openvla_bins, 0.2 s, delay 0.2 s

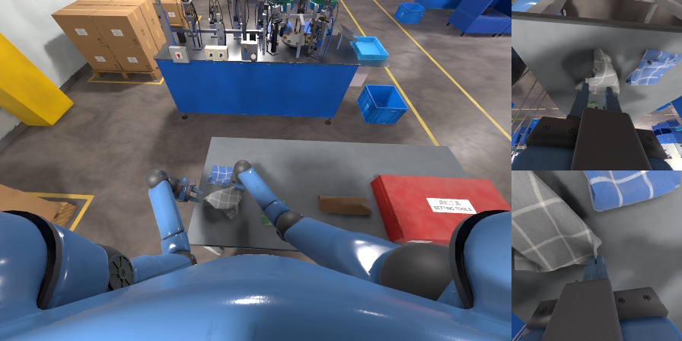R -77 100 935, -9 48 87, 22 -84 49, 2. L -273 124 812, 43 41 80, 12 -91 40, 30. Base. Head 0 58. Camera 1682, 0 -53 -85

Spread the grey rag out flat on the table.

141 122 132 131 130 146 0 137 127 124 136 123 148 81 128 128 128 128 128
